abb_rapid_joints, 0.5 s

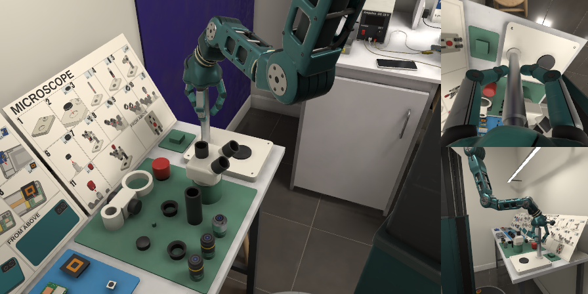R joints 19 8 84 18 -56 151, 475 -104 124, -1 0 -100, -100 -9 1, 25, tips 0 -21 152, 18 10 153, -18 10 153. Torso joints 843. Base. Camera -138 462 677, 55 -55 -63, -72 -69 -1
MoveAbsJ [18.6,8.0,84.2,17.8,-56.5,151.2], vmax, fine, tool0;
g_MoveTo 25.0;
Set_thumb [0.0,-20.8,152.3];
Set_index [18.1,10.5,152.8];
Set_middle [-17.9,10.3,152.7];
Set_torso [843.2];
Set_base [0.0,0.0,0.0];

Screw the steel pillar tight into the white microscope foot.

MoveAbsJ [24.7,18.7,68.6,40.1,-86.7,89.8], vmax, fine, tool0;
g_MoveTo 34.4;
Set_thumb [0.0,-25.4,152.2];
Set_index [22.8,13.3,152.8];
Set_middle [-22.4,13.1,152.7];
Set_base [0.2,0.0,0.0];
